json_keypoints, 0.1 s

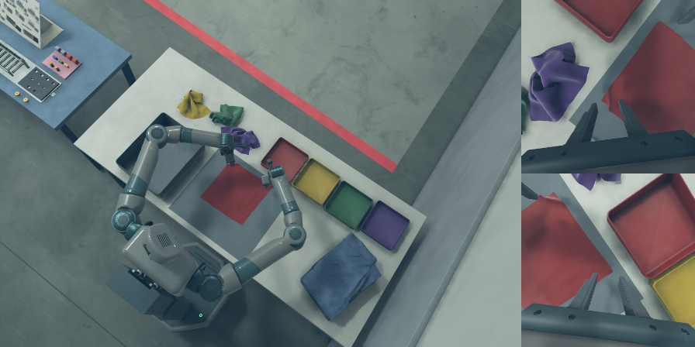R 710 -135 872, 6 7 -100, 74 -68 0, 50. L 699 133 871, 7 -7 -100, -69 -73 0, 50. Base. Camera 52 -410 2976, 30 16 -94, 59 -81 5
{"right": {"points": [702.4, -143.4, 991.4, 684.3, -111.4, 872.0, 735.7, -158.5, 871.9]}, "left": {"points": [690.0, 140.9, 990.4, 674.5, 107.7, 870.9, 722.6, 158.4, 871.0]}, "base": [0.0, 0.0, 0.000]}

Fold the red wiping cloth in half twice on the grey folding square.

{"right": {"points": [702.3, -142.9, 997.2, 683.5, -111.5, 877.7, 734.9, -158.6, 877.6]}, "left": {"points": [691.1, 140.7, 996.4, 674.4, 108.1, 876.9, 722.7, 158.6, 876.8]}, "base": [-0.1, 0.0, 0.000]}
